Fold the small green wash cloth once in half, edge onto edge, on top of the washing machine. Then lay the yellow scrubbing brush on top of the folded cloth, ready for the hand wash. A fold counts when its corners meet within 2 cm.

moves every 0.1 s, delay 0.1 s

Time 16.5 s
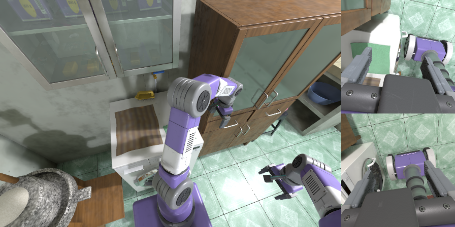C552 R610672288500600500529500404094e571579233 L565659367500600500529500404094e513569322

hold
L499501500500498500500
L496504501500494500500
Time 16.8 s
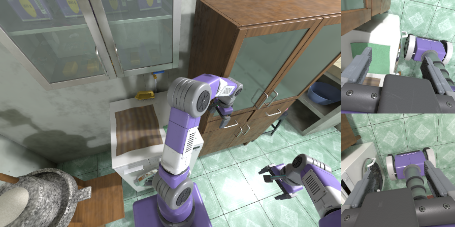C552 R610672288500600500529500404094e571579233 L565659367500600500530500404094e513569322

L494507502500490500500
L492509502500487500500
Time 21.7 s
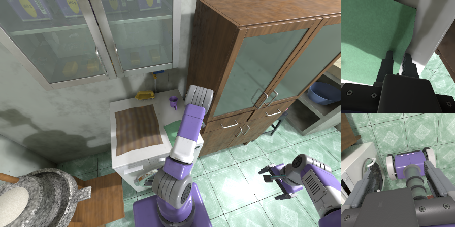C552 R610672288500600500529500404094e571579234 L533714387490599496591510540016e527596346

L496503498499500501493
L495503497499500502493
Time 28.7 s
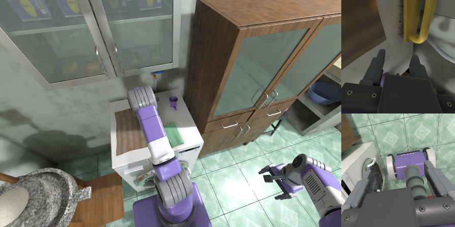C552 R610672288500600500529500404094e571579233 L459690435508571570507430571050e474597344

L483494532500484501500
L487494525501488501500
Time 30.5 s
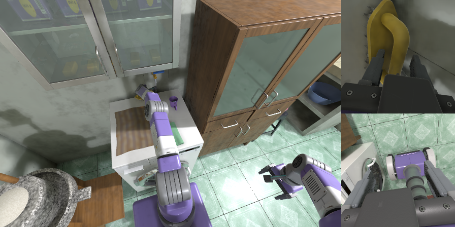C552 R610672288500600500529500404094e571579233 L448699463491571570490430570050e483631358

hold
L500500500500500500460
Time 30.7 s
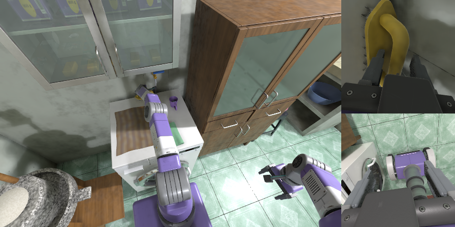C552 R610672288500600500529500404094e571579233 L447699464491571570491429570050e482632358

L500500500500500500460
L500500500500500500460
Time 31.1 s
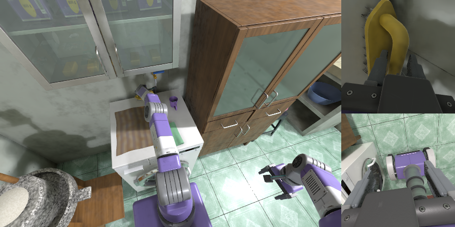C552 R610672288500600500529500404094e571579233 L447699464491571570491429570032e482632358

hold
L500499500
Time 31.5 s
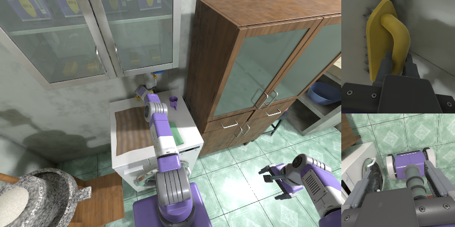C552 R610672288500600500529500404094e571579233 L447699463491571570490429570023e482632358

L503481497
L502484497
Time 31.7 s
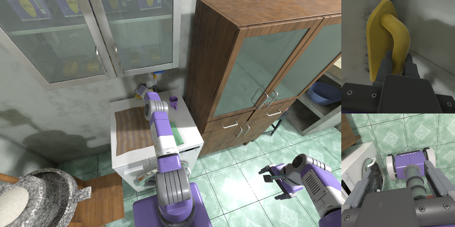C552 R610672288500600500529500404094e571579233 L448695463491571570491429570023e483628358

L501491499
L501497500
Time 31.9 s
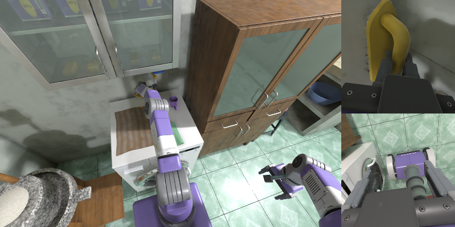C552 R610672288500600500529500404094e571579233 L448691462491571570490429570023e484625358

hold
hold
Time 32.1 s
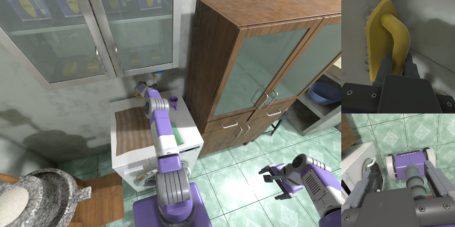C552 R610672288500600500529500404094e571579233 L448691462491571570491429570023e484624358

L504499492499503500500
L510498483499507500500
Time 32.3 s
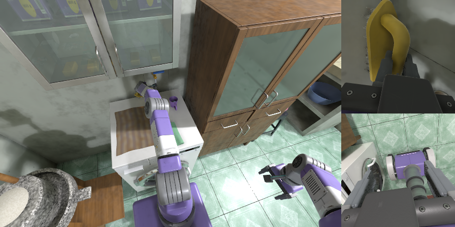C552 R610672288500600500529500404094e571579233 L449691462491571570491429570023e484624358

L517496474499511500500
L522496467498514500500
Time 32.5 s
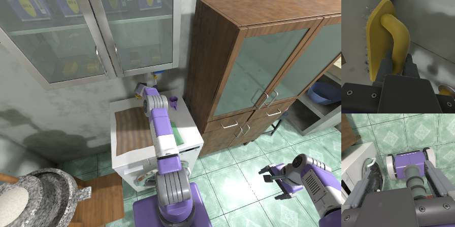C552 R610672287500600500529500404094e571579233 L452691457496571570496430571023e483618356

L526496463498517500500
L528496461498518500500
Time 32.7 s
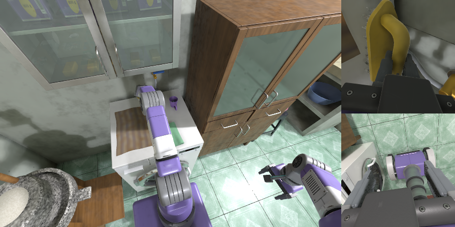C552 R610672288500600500529500404094e571579233 L457690450504572569504431572023e481609353

L528495460498518500500
L528495459498518500500
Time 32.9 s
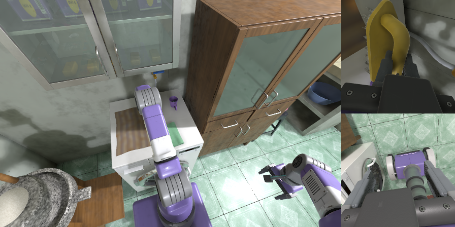C552 R610672288500600500529500404094e571579233 L463689441513573567514432572023e478601348

L528497459498519500500
L528498459499518500500
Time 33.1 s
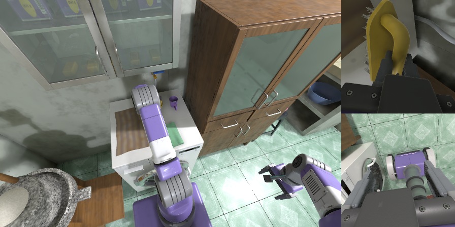C552 R610672288500600500529500404094e571579233 L469688432521574564524432570023e477595344

L528498458499518500500
L527498457499518500500
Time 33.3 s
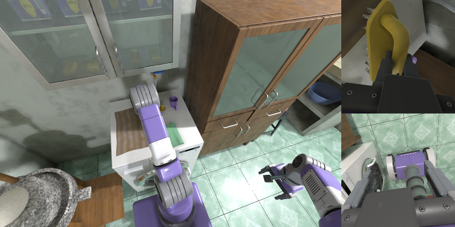C552 R610672288500600500529500404094e571579233 L476688423529574560534433566023e477590341

L528498458499518499500
L528499458500518499500
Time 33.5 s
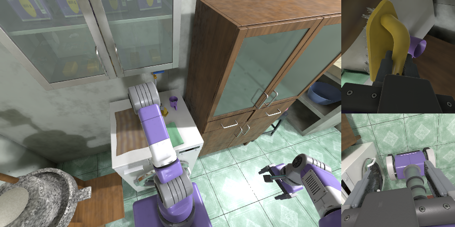C552 R610672288500600500529500404094e571579233 L482687414537574555543433561023e478586338

L527499457500518500500
L527499457499518500500
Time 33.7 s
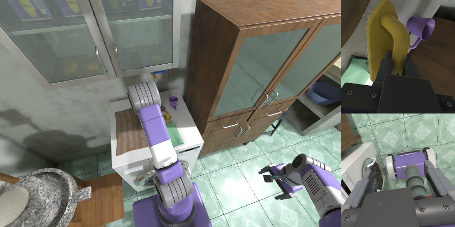C552 R610672288500600500529500404094e571579233 L488687404545574550550433554023e478583335

L528499457499518499500
L527499458499518499500
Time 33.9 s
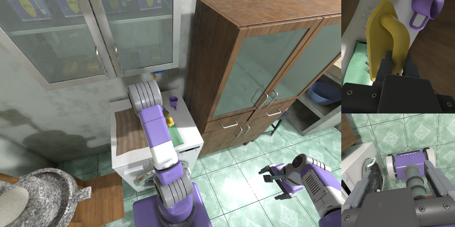C552 R610672288500600500529500404094e571579233 L494686395551574543557433547023e480580333

L523499461500517500500
L520501467500514500500
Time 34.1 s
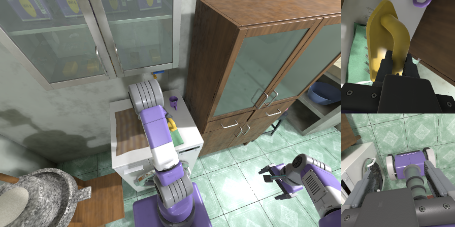C552 R610672288500600500529500404094e571579233 L500686386556574536563433539023e481578331

L515507476499510499500
L509513484499507500500
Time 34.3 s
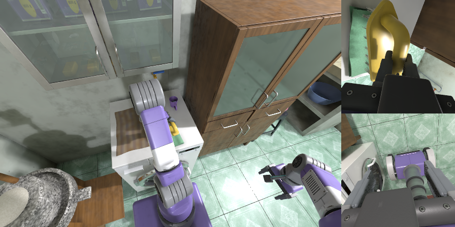C552 R610672288500600500529500404094e571579233 L505687380560574531567433533023e482577329

L505516491500504500500
L504517494500502500500
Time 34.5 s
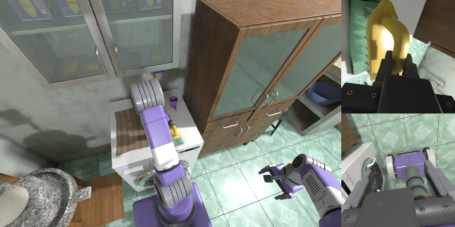C552 R610672288500600500529500404094e571579233 L506690377561574527568433530023e482578330

L502516496
L501512499
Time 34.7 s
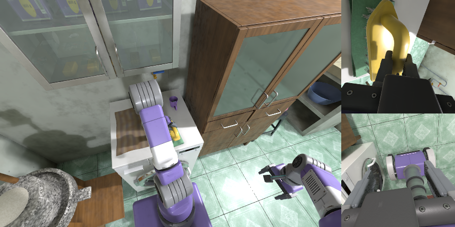C552 R610672288500600500529500404094e571579233 L507694375561574527568433529023e481580333

L500506500
hold
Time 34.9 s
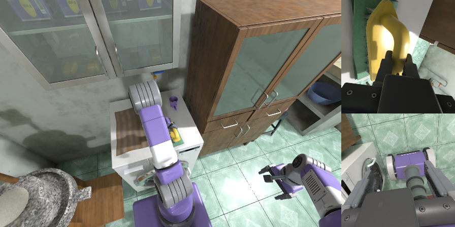C552 R610672288500600500529500404094e571579233 L507696375561574527568433529023e480582334

hold
L500501500500501500526
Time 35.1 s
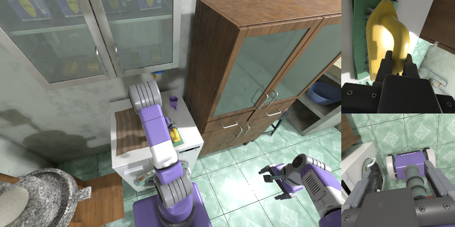C552 R610672288500600500529500404094e571579233 L507696375561574527568433529023e479582335

hold
hold
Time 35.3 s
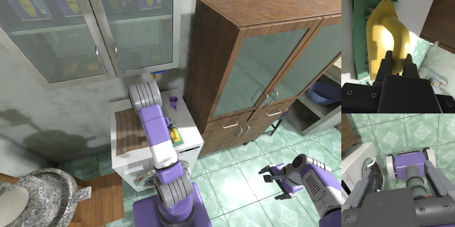C552 R610672288500600500529500404094e571579233 L507696375562574526568433529023e479583335

hold
hold
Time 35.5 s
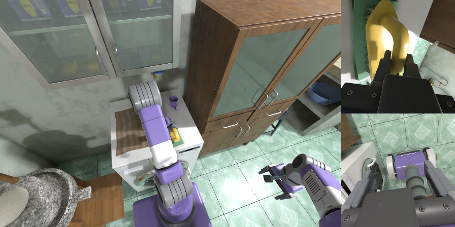C552 R610672288500600500529500404094e571579233 L507696375562574526568433529034e479583335

hold
hold
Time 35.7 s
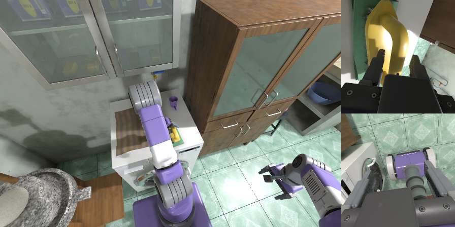C552 R610672288500600500529500404094e571579233 L507697375562574526569433529049e479583335

hold
L497495499
L491487496
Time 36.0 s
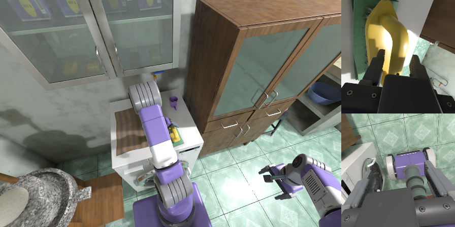C552 R610672288500600500529500404094e571579233 L507696375562574526569433529049e479583335

L486481491
L485479487
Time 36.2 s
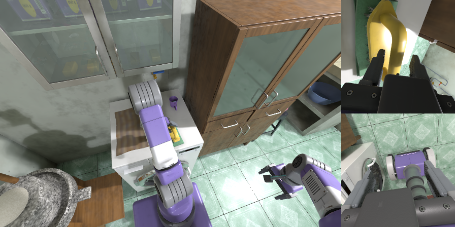C552 R610672288500600500529500404094e571579233 L505693374562574526569433529049e480581333

L488478478500500500523
L491479465
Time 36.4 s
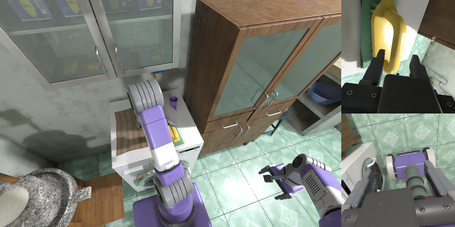C552 R610672288500600500529500404094e571579233 L501688370561574526569433529049e481577329

L493480457500500500538
L493481458
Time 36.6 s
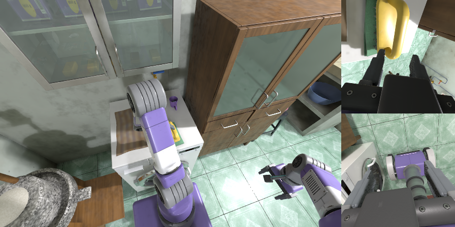C552 R610672288500600500529500404094e571579233 L499683362561575527569433529049e483572324

L495484465499500499540
L496488474499500499528
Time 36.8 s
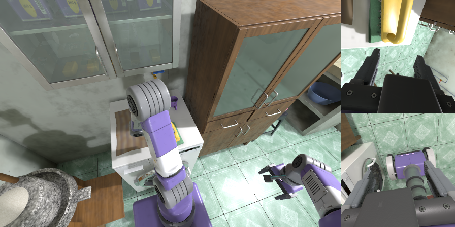C552 R610672288500600500529500404094e571579234 L498679353561574527569433529073e486568318

L498493484
hold
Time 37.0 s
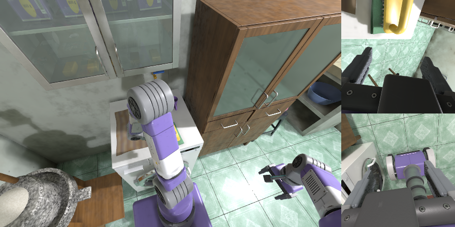C552 R610672288500600500529500404094e571579233 L497677348561574527568433530094e488566314

L500500499
hold
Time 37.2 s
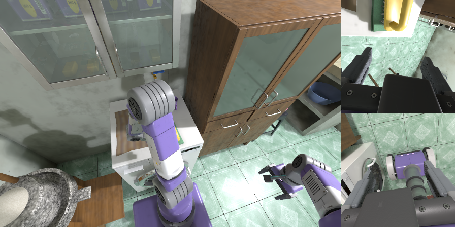C552 R610672288500600500529500404094e571579233 L497676347561574527568433529094e488565314

hold
hold
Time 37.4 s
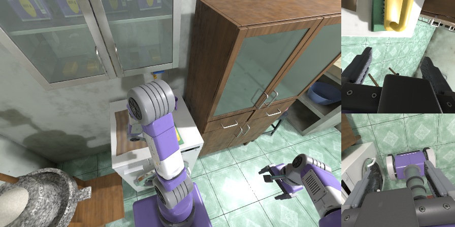C552 R610672288500600500529500404094e571579233 L497676347562574526568433529094e488565313

hold
hold
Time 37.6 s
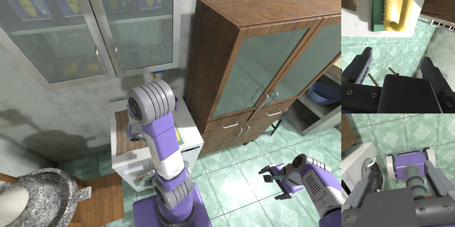C552 R610672288500600500529500404094e571579233 L497676347562574526568433529094e488565314

hold
hold
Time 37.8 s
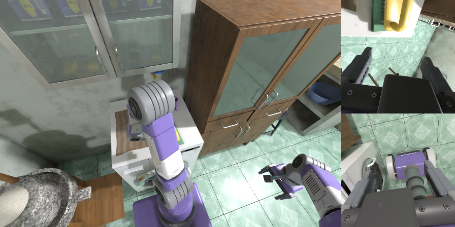C552 R610672288500600500529500404094e571579233 L497676347562574526568433529094e488565314

hold
hold
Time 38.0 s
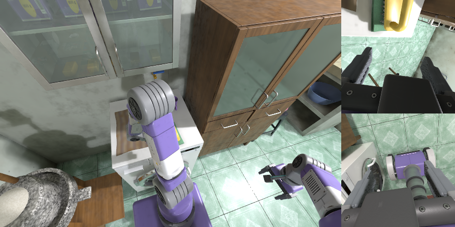C552 R610672288500600500529500404094e571579233 L497676347562574526568433529094e488565314

done
